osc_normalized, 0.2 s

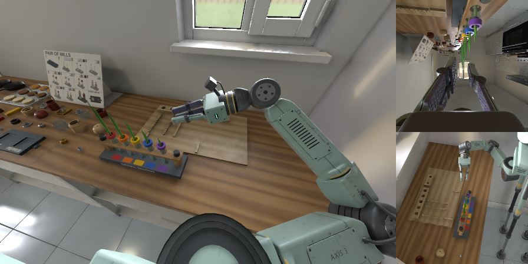R 544 163 233, -17 92 -35, -98 -18 0, 22. Base. Camera 235 20 499, 68 18 -71, 25 -97 0

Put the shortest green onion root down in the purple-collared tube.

[0.074, -0.030, 0.135, 0.000, 0.000, 0.000, 0.00, 0.000, 0.000, 0.000]
